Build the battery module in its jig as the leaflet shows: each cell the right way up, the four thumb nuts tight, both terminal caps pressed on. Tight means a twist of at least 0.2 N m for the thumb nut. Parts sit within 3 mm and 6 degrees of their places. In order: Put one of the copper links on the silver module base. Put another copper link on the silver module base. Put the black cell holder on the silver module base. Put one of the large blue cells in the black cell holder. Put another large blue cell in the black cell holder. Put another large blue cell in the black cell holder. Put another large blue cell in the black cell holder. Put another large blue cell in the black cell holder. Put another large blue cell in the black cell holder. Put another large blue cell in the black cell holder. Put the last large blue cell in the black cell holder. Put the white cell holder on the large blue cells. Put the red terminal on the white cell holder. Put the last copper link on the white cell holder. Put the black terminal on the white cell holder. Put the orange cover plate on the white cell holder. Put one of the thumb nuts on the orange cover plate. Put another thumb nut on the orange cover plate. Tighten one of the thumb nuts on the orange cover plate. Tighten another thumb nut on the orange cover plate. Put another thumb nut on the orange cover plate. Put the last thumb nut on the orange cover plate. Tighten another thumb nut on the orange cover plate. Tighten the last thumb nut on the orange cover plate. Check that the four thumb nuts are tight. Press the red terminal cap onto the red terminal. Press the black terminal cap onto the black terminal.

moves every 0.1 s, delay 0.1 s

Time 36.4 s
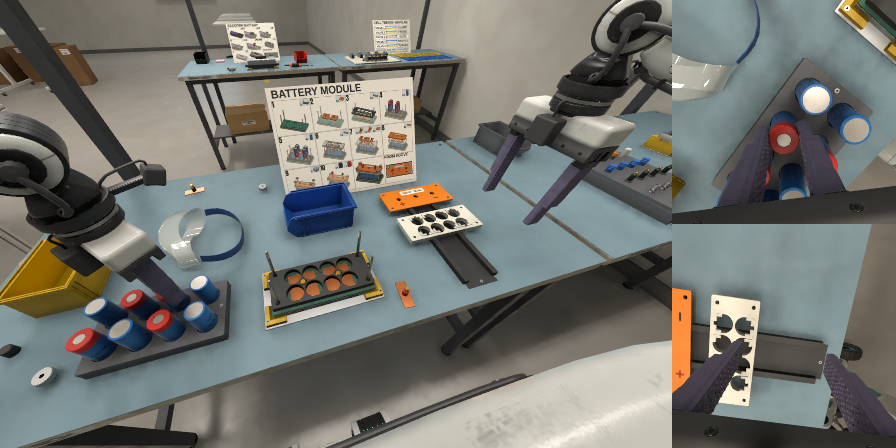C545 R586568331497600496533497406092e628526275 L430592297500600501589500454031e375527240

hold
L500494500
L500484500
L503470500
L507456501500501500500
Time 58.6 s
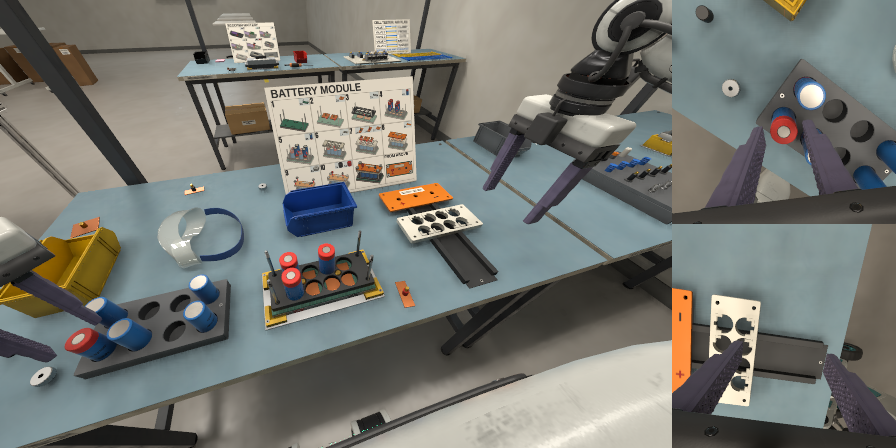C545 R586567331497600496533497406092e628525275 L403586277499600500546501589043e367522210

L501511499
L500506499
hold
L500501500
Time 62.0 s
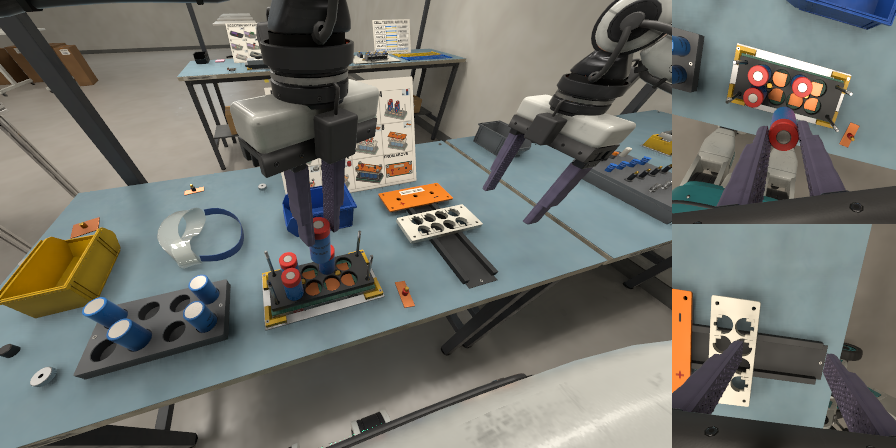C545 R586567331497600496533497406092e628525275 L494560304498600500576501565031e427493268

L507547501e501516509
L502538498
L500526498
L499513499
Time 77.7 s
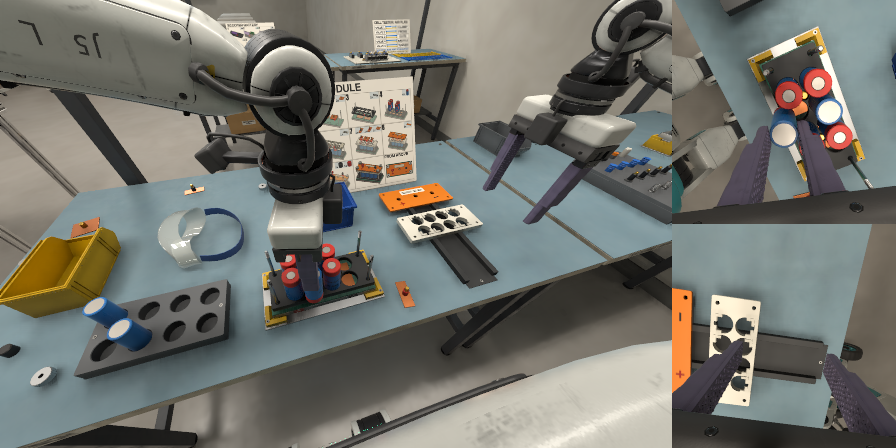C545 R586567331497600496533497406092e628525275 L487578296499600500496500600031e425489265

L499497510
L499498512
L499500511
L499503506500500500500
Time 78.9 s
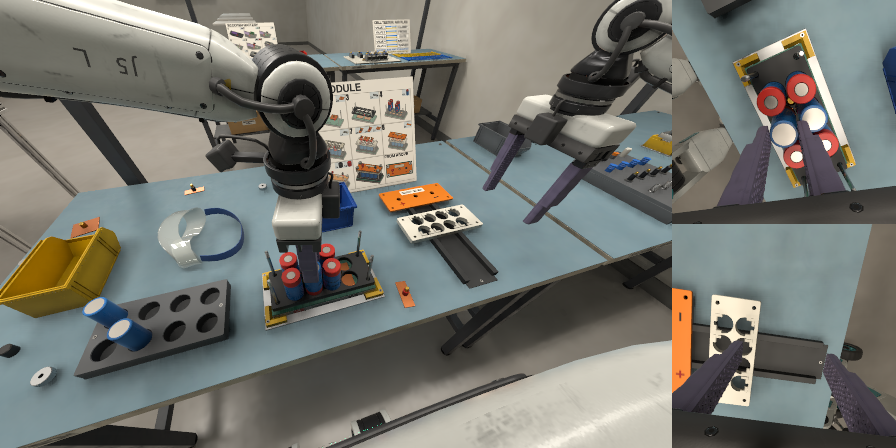C545 R586567331497600496533497406092e628525275 L486581301499600499495500600031e426492267

hold
hold
hold
hold
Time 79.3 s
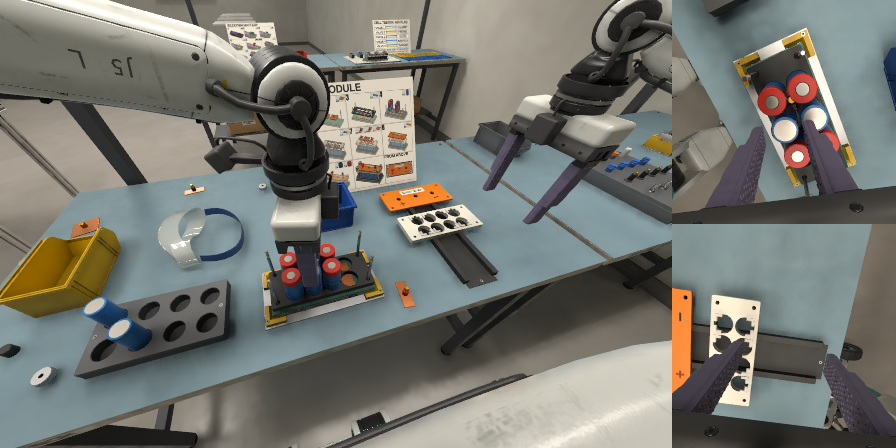C545 R586567331497600496533497406092e628525275 L486581301500600500495500600038e425492267

L500498500
L500489500
L497480499
L481478494
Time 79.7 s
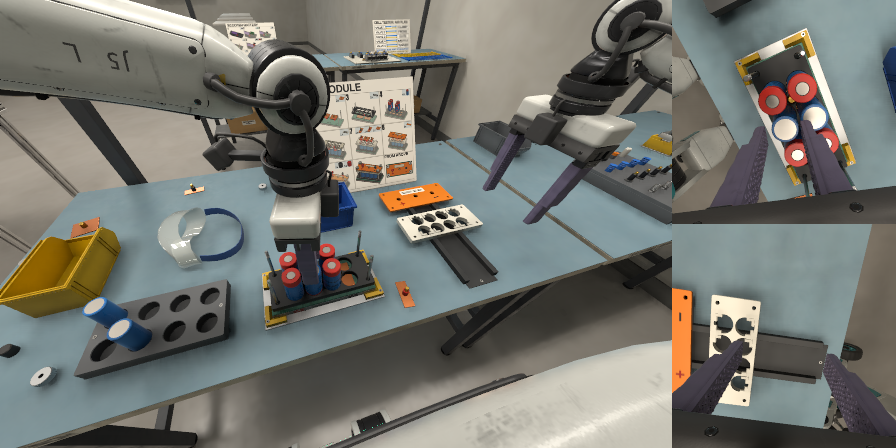C545 R586567331497600496533497406092e628525275 L486580301500600499495501600038e425491267

L464483489499500500504e468490480
L453493485
L450502482500500501500
L449506482
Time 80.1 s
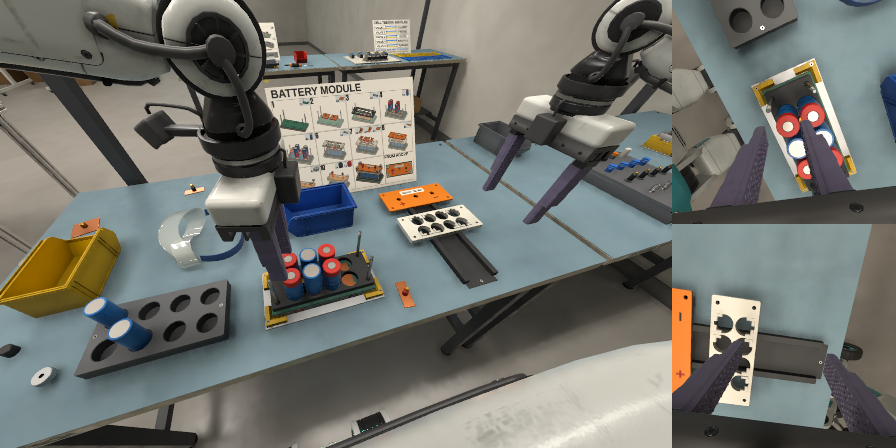C545 R586567331496600496533497406092e628525275 L473572297500600499495501600038e412488259

L449507483499500500503
L449509484e461510468
L448511484500500501500
L449510483
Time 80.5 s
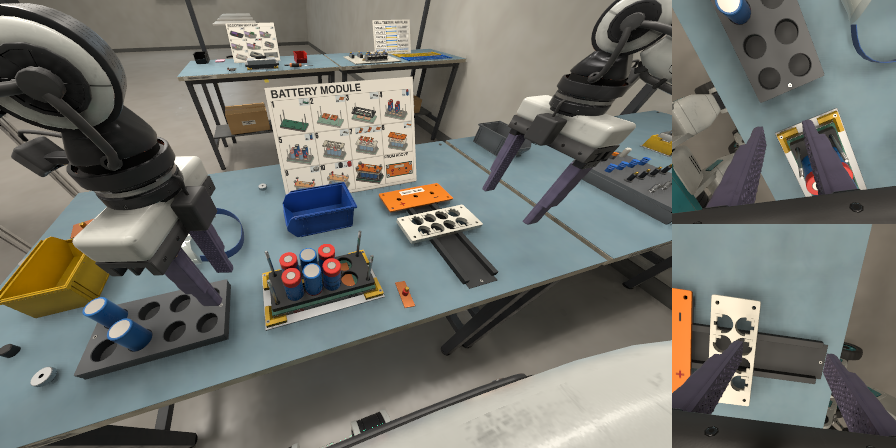C545 R586567331496600496533497406092e628525275 L450576289501600499495501600042e393492245

L449508482
L451507483499499501504
L454507486e478518464
L463506490e485514472
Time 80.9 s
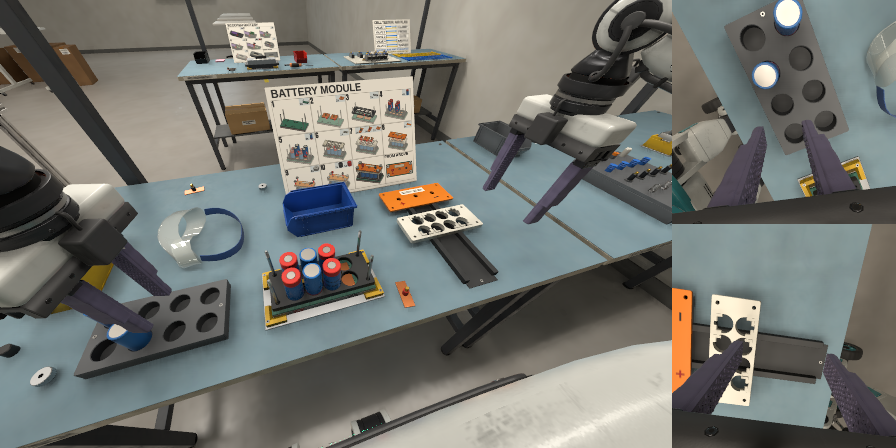C545 R586567331496600496533497406092e628525275 L431579282501600500495500600041e378501228

L474505494e491510482
L486503498500500501497
L496501500500500501500
hold
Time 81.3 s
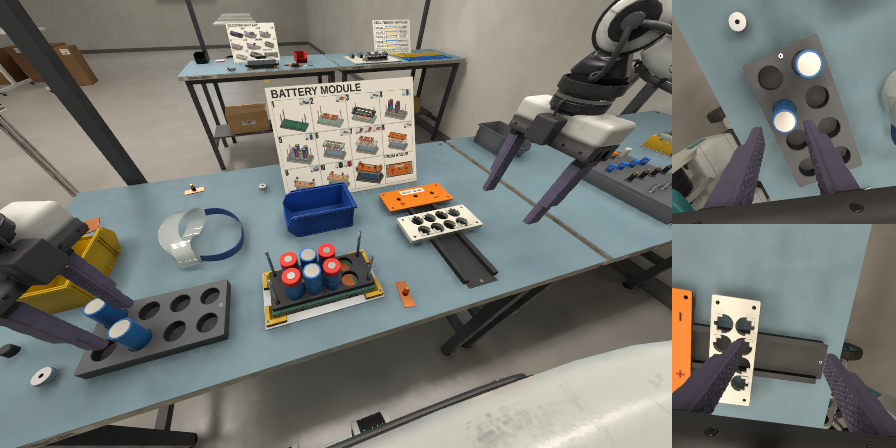C545 R586567331496600496533497406092e628525275 L416582278500600499495501600045e373506219

hold
hold
hold
L497507501
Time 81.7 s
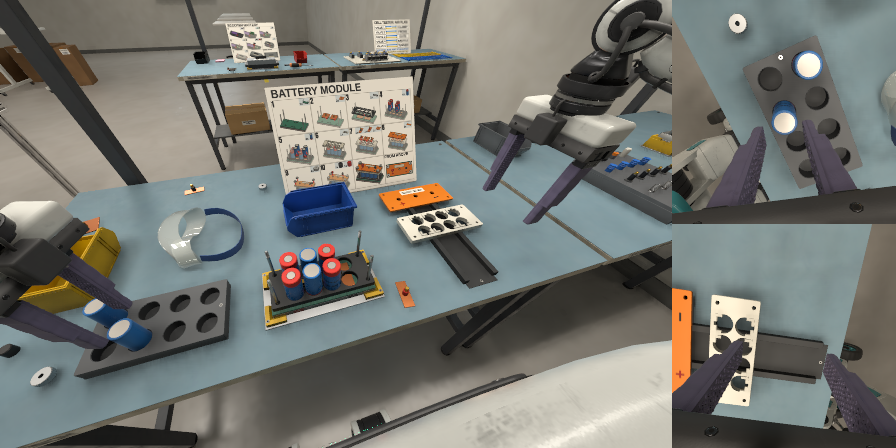C545 R586567331497600496533497406092e628525275 L416582278500600500495500600042e373506219

L495515501500501500500
L496519500
L498519499
L500514499
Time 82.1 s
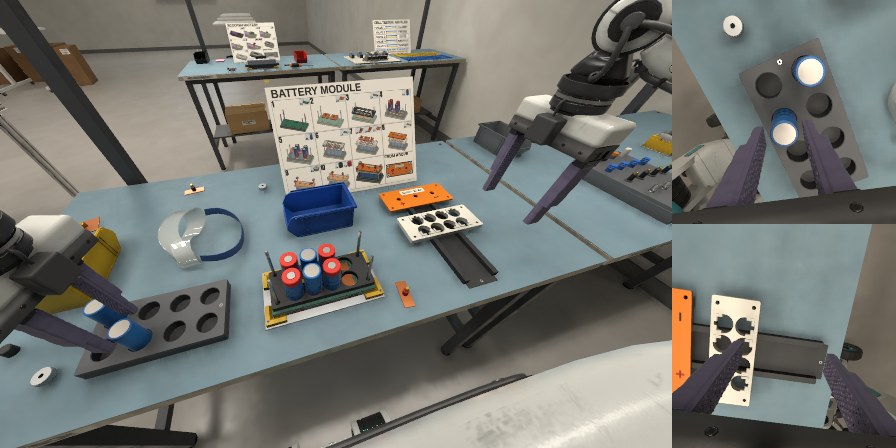C545 R586567331497600496533497406092e628525275 L414588278500600499496501600042e372508219

L500509500
hold
hold
L500500500500500501479
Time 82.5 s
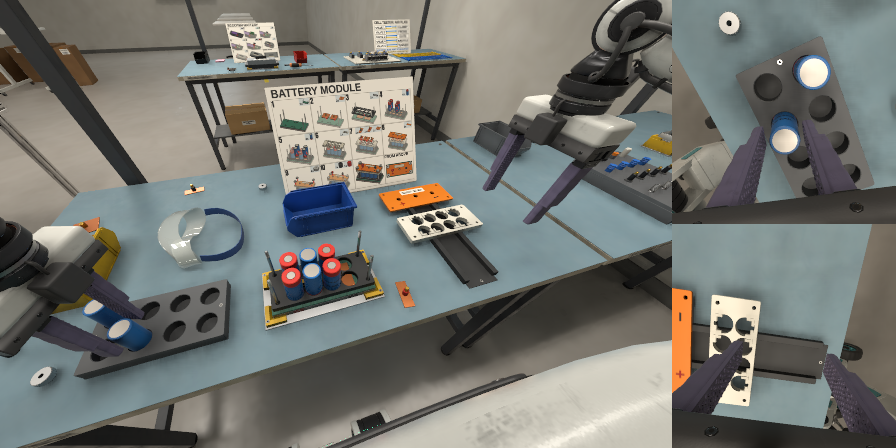C545 R586567331497600496533497406092e628525275 L414591278500600499496501600042e372510220

hold
L500500500500500500500
hold
hold
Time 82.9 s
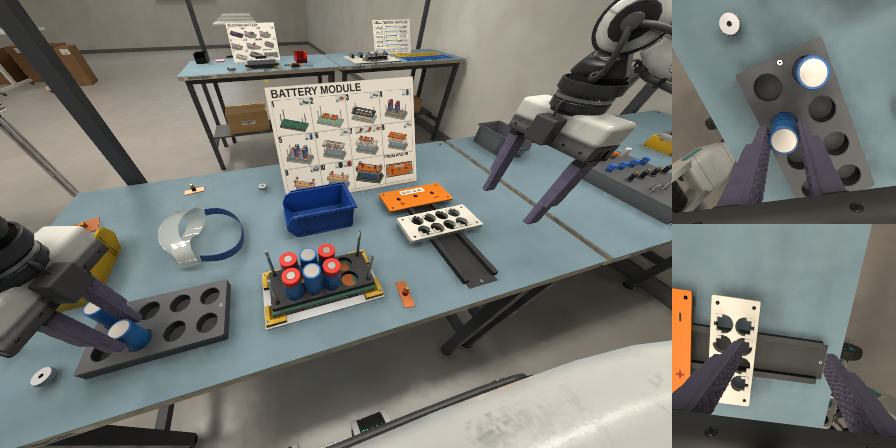C545 R586567331497600496533497406092e628525275 L414591278499600499496500600031e372510220

hold
L500498500
L500490500
L500478501
L501464502e504486496
L506456503e507481500
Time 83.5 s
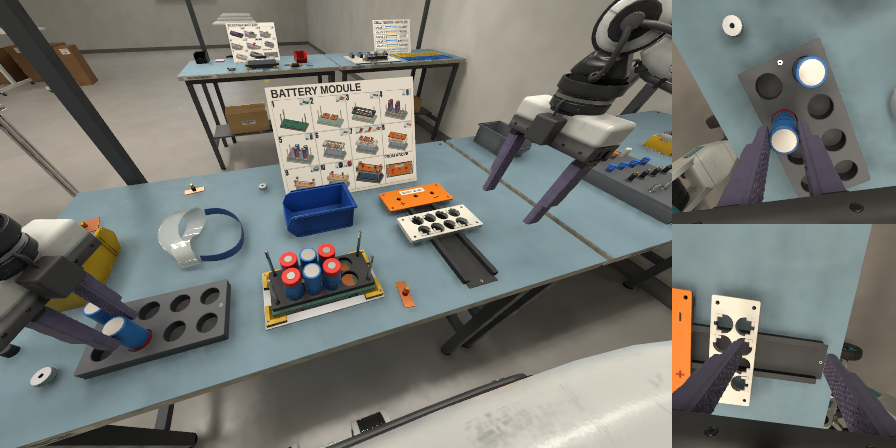C545 R586567331497600496533497406092e628525275 L414588278499600499496501600031e372509219

L519460507500499500500e513477512
L532471513e519474524
L541481517500498500500e524474532
L545488519500498500500e527477535
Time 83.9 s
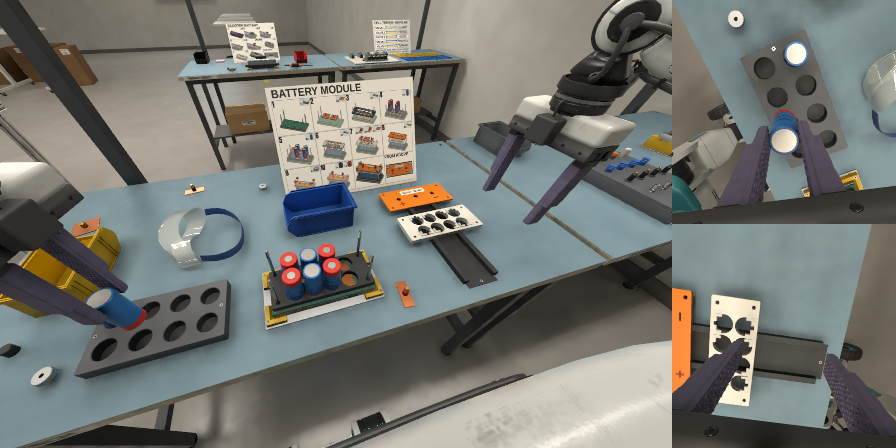C545 R586567331497600496533497406092e628525275 L420572281499600500495500600031e378499224

L546492520500498500500e530481536
L547492520500498499500e532483534
L548490519501498499500
L549490518501498499500
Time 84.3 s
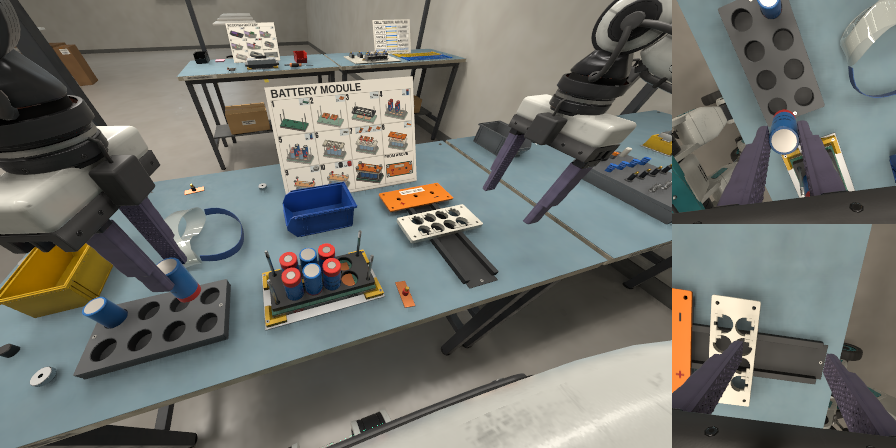C545 R586567331497600496533497406092e628525275 L442566290498600498491501600031e391489240

L547490519501498499500
L545489520501498500500e539491524
L545490519500498500500e541492522
L546491519500498499500e542495521
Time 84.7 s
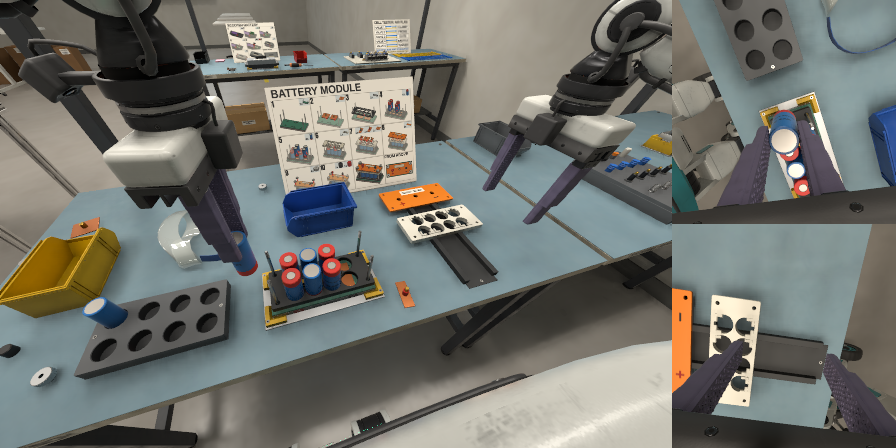C545 R586567331497600496533497406092e628525275 L463561298499600499488501599031e408485253

L546491519501498499500
L546491520501498500500
L547492520501498500500
L546496520501498499500
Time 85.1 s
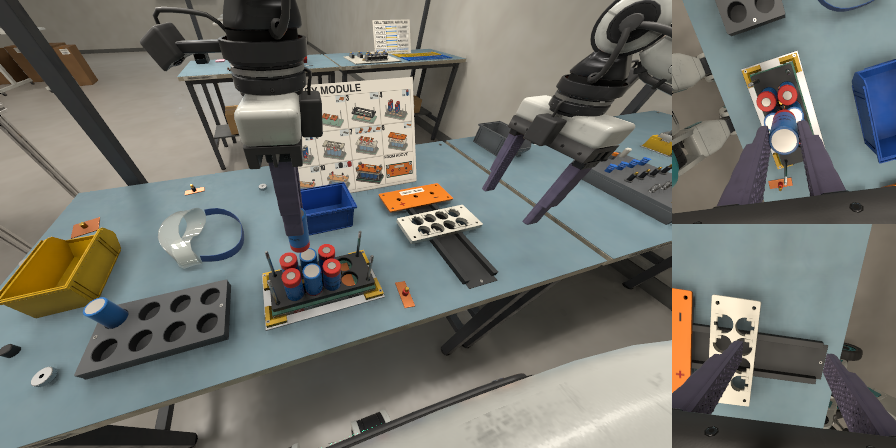C545 R586567331497600496533497406092e628525275 L484557307499600498485501599031e428484262

L537515515
L524535510
L511545505501499500500e509515510
L503546502e502513508
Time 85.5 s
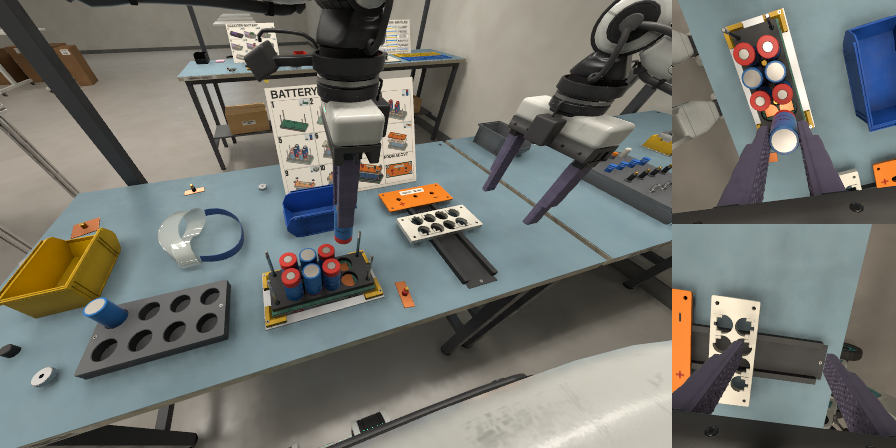C545 R586568331497600496533497406092e628525275 L500564313499600499483501599031e444490269

L500537500
L500526500
L499513500
hold
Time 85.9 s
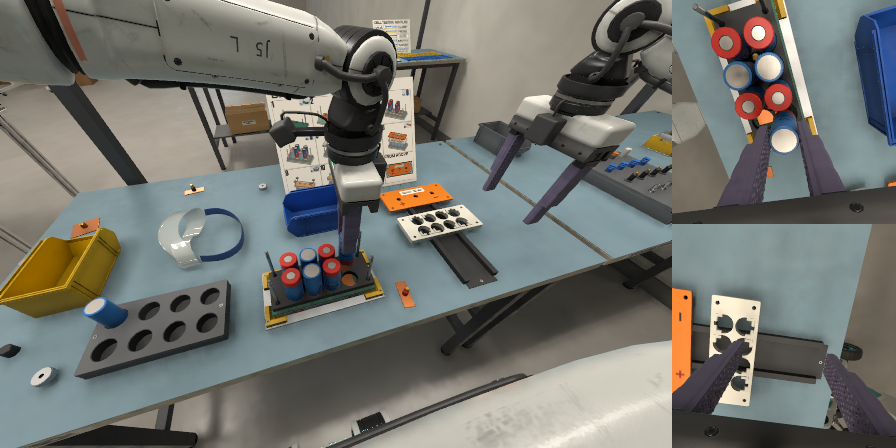C545 R586567331497600496533497406092e628525275 L501580314499600499482501598031e445495272

hold
hold
L500503501500500498500
L499506502500500496500
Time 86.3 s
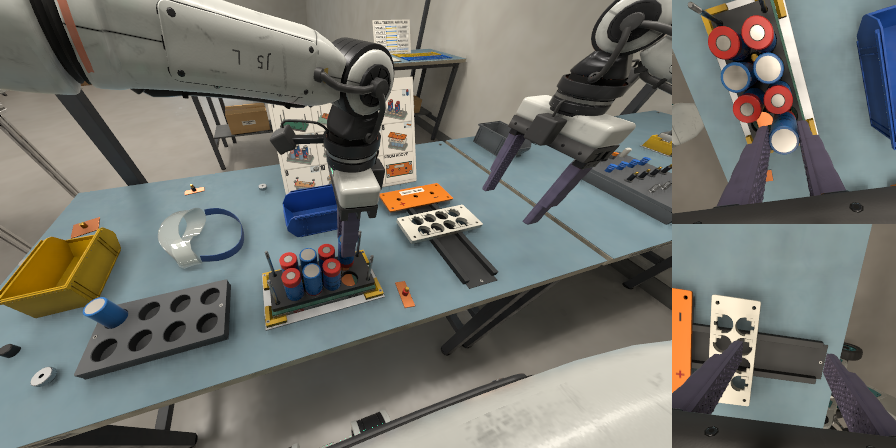C545 R586567331497600496533497406092e628525275 L501581314499600499482500598031e444496272

L499507502500500497500
L500507500
L501508500
L500509500
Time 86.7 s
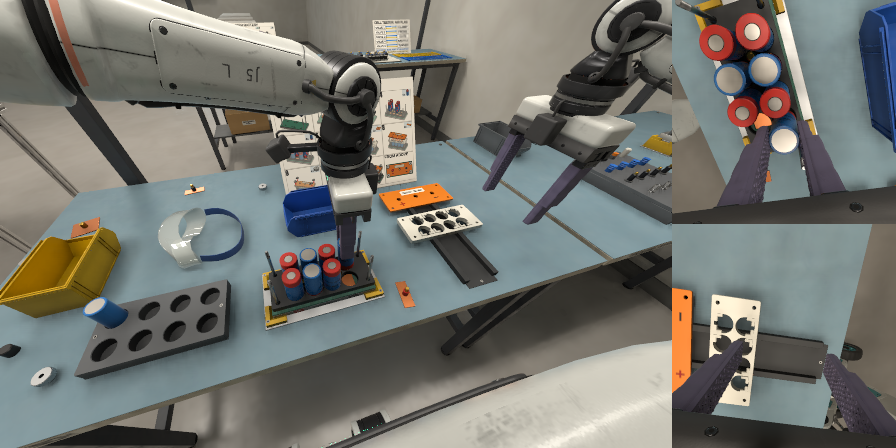C545 R586567331497600496533497406092e628525275 L501584314503600499482501598031e442497273

L501510501
L501511500500500500514
L501511500500500500507
hold
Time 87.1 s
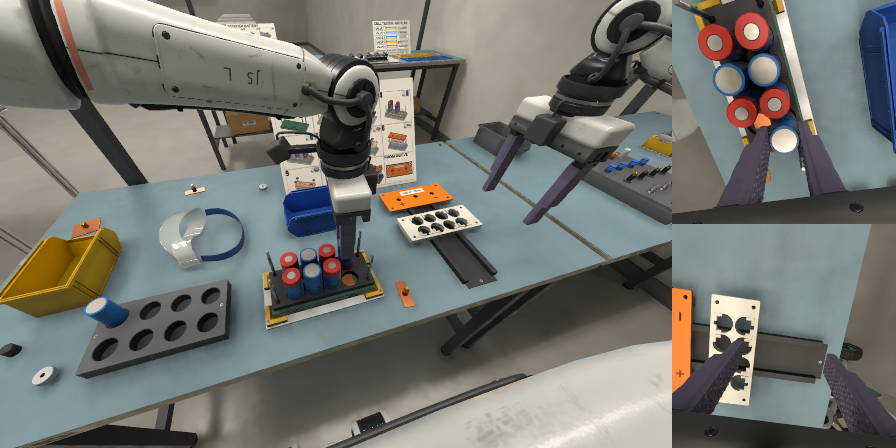C545 R586567331497600496533498406092e628526275 L501584315503600499482501598031e442498274

hold
hold
hold
L500497500
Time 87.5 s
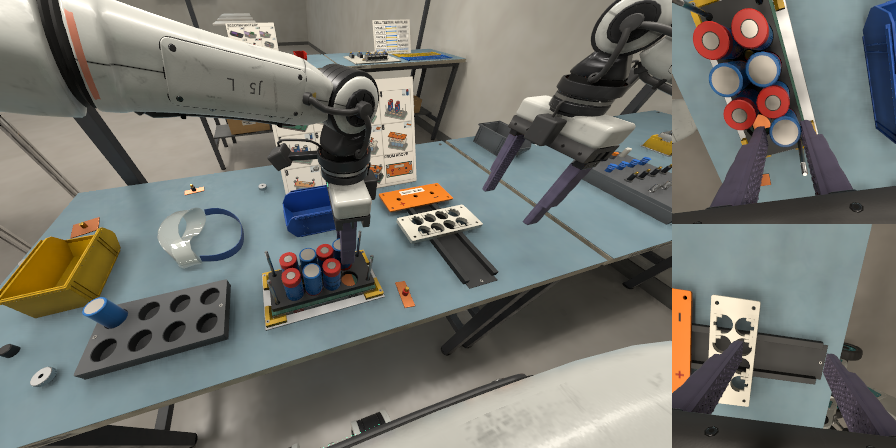C545 R586568331497600496533497406092e628525274 L501587314503600499482502598038e442499274

L500488501
L498477502
L493463499
L487456495500501500500
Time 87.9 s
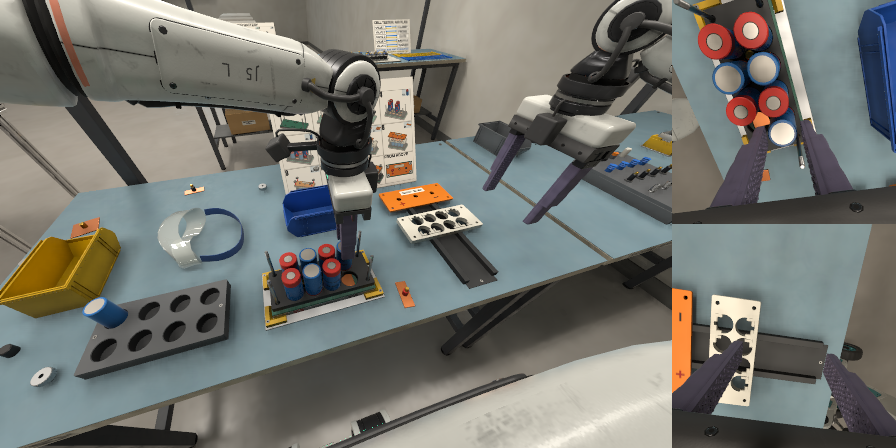C545 R586567331496600496533497406092e628525275 L501582315503600499482501598038e441497273

L471470490500502501500e475481485
L456489486500502501504e461485484
L448500485e454492483
L446504485499502501500e454497482
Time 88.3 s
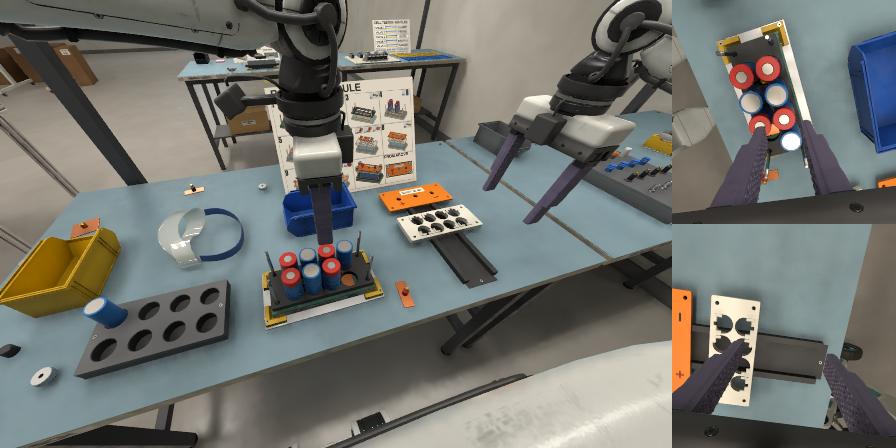C545 R586567331496600496533497406092e628525275 L489569311503600500484500599038e430489266

L447506486499502501497e457500481
L448506488499502501500e459502480
L448508487499502501500e460505479
L447511486499502501500e460507476
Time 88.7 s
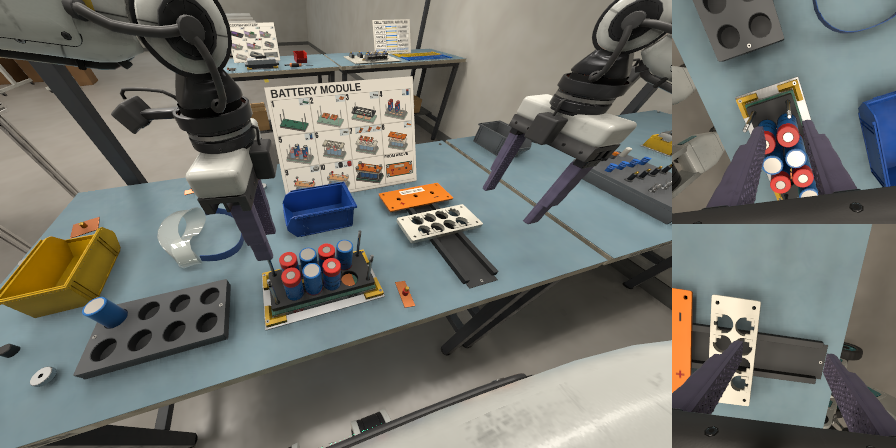C545 R586567331496600496533497406092e628525275 L465571305503600500487500599042e410488257

L447511486500502501500
L447510486500502502500
L448509487499502502500
L449509488499502501500
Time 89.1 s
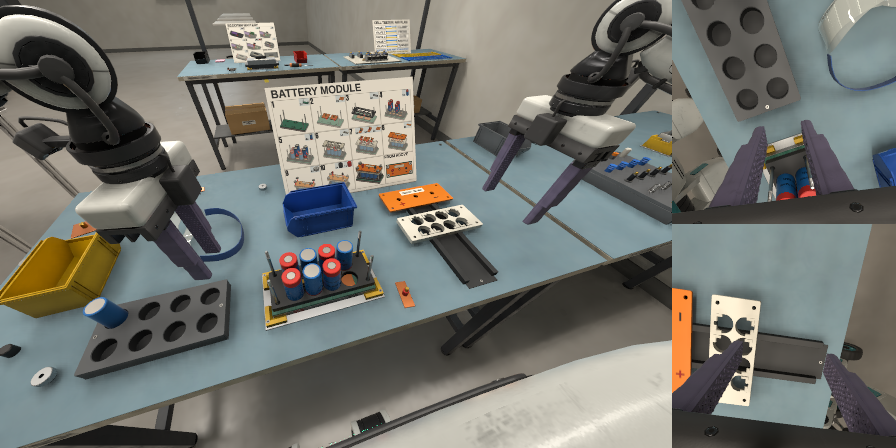C545 R586567331496600496533497406092e628526275 L445575300502600500490500599039e392493245

L448508486499502501505e472514467
L446508485500502501503e476513465
L448507486500502501500
L452507488
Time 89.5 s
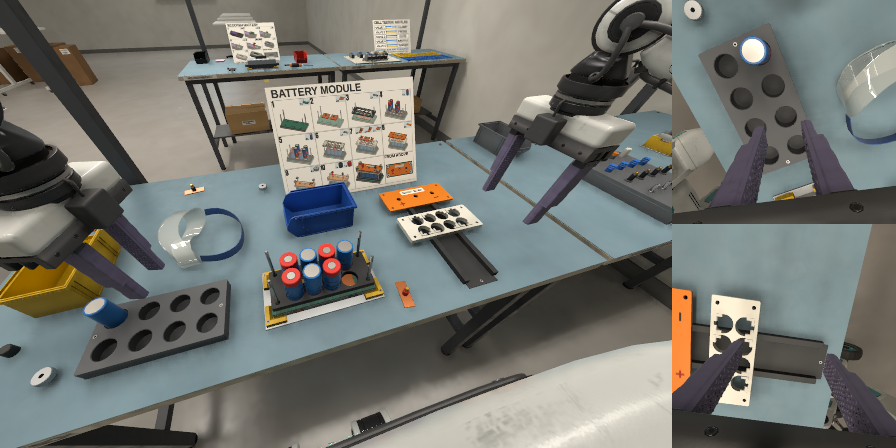C545 R586567331496600496533497406092e628525275 L422579294501600500493500600039e379500231

L462506491499501502500
L474505494e491516489
L487503497
hold
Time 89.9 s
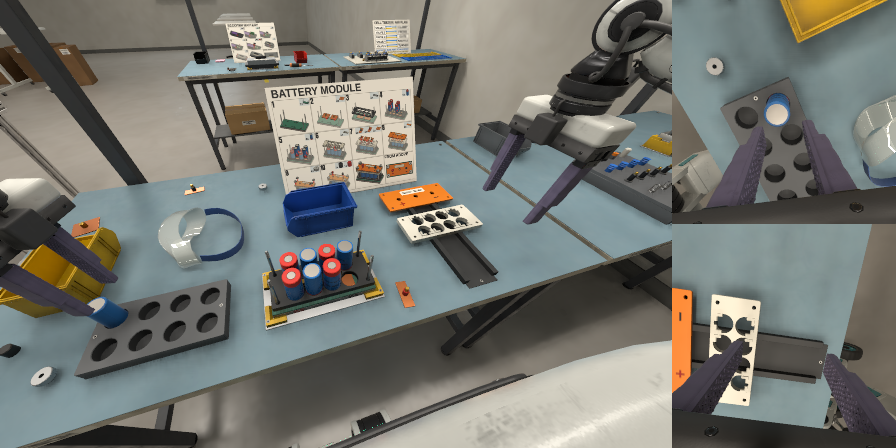C545 R586567331496600496533497406092e628525275 L402582289500600499495501600042e373508221

hold
hold
L500500500
L500501500
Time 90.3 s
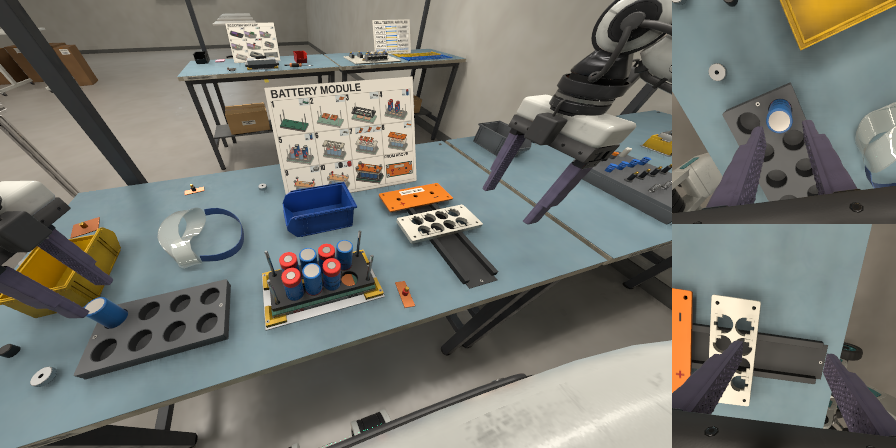C545 R586567331497600496533497406092e628525275 L401582289499600499495501600042e372508220

L499507497
L498515495501501500500
L498518497
L499517499500500500500
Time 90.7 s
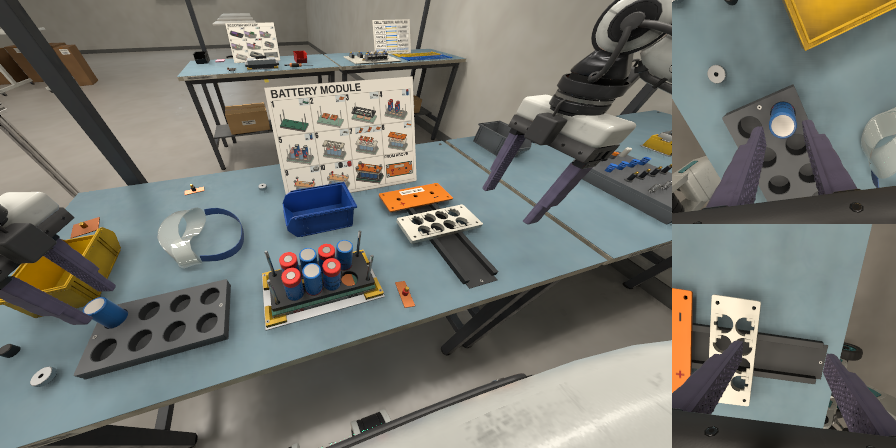C545 R586567331496600496533497406092e628525275 L400586288499600500496500600042e371510219

L500513500
L500508499
hold
L500501500
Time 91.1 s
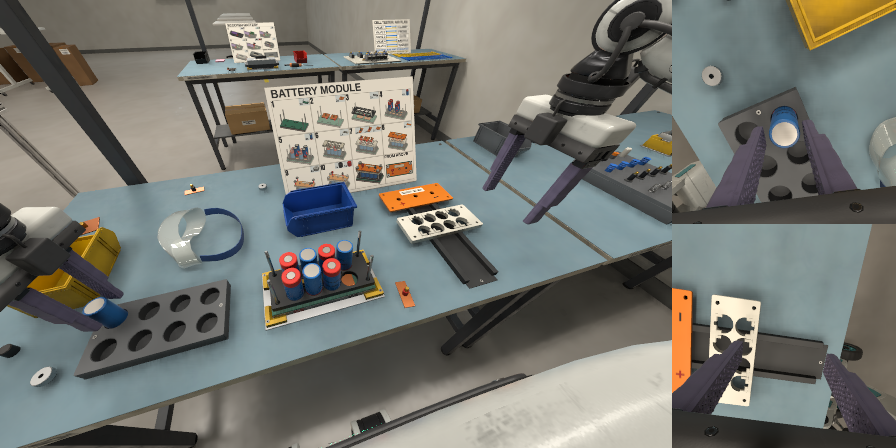C545 R586567331497600496533497406092e628525275 L400592287499600500495500600042e371512219

L500500500500500500479
L500500500
hold
hold
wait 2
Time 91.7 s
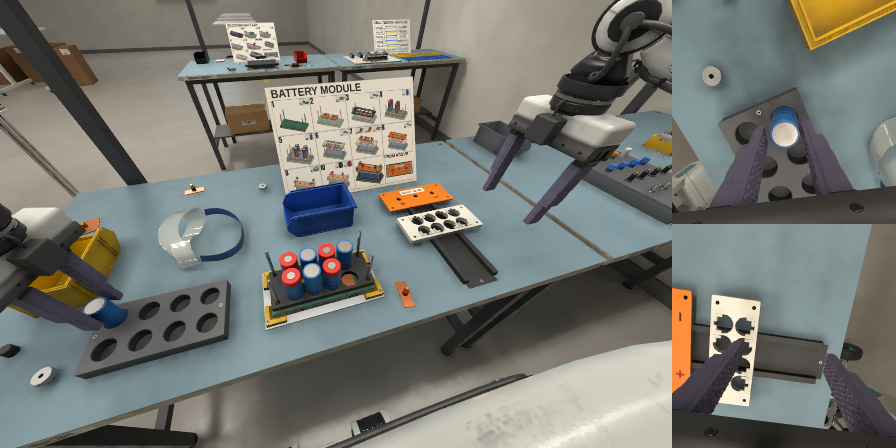C545 R586567331497600496533497406092e628525275 L400592287499600500495500600039e371512219

L500498500
L500489501
L501477502
L504463501
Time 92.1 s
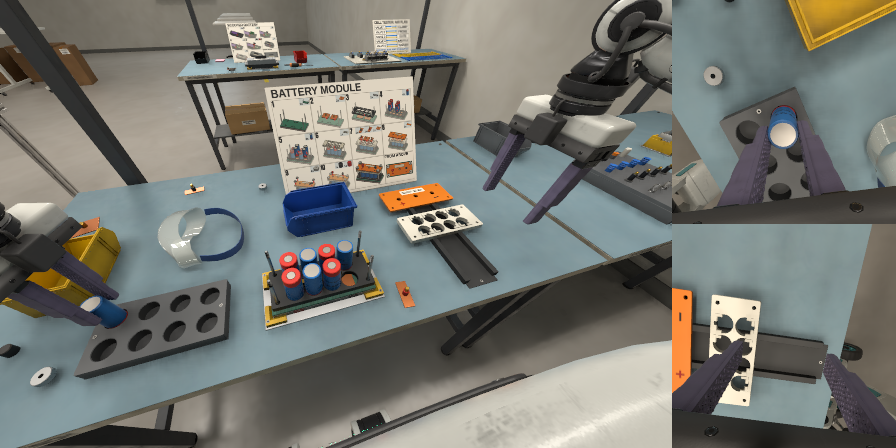C545 R586567331497600496533497406092e628525275 L400588287499600500495500600031e371512219

L508454501500501500500e507480500
L523459503500504500500
L538472506500506500500
L546483508500507500500
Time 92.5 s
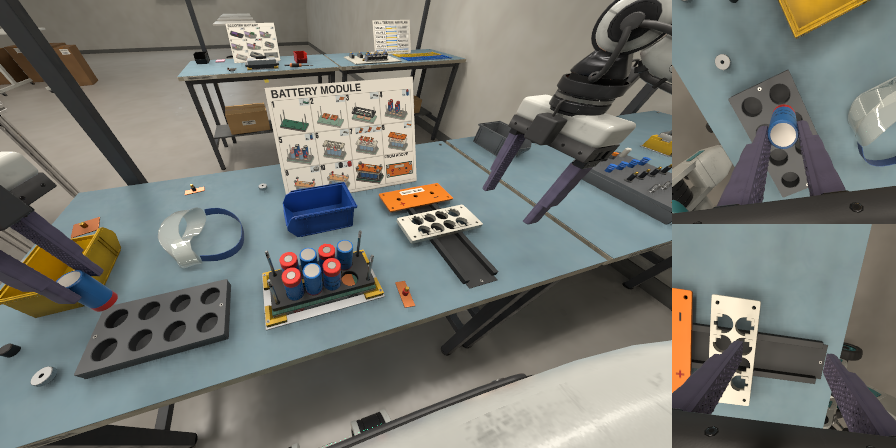C545 R586567331497600496533497406092e628525275 L405573288500600500498500600031e374505221

L550488508500507500500
L551492507500507500500e523480529
L552494507500507499500e525481528
L552493508500507499500e527484529
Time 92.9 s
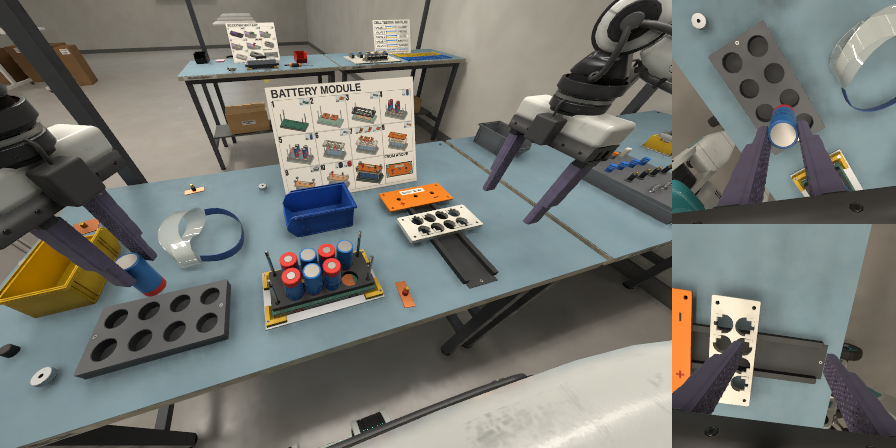C545 R586567331497600496533497406092e628525275 L427567292498600500509501600031e383496233

L551492509500508499500e529486529
L551492509501508499500e531488528
L551492508501507499500e534489526
L553492508500507500500e538490526
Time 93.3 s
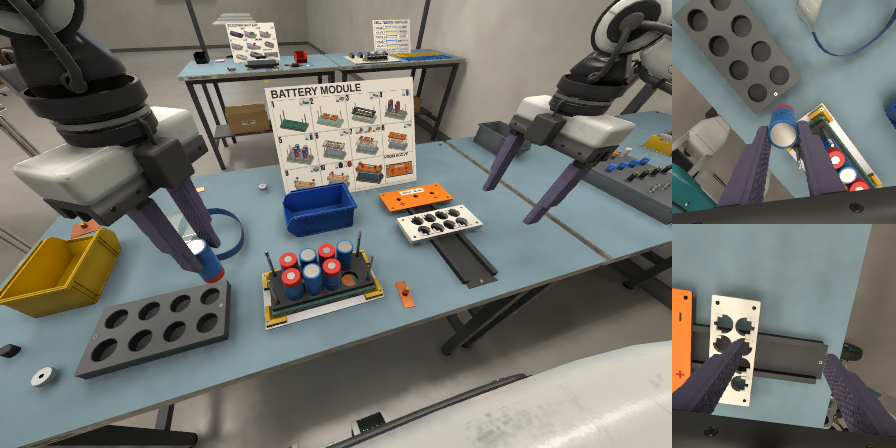C545 R586567331497600496533497406092e628525275 L453563296499600500522500598031e396489246

L554491509500507500500e541492525
L553492509500508499500e541494522
L551492508501508499500
L552491508501507499500
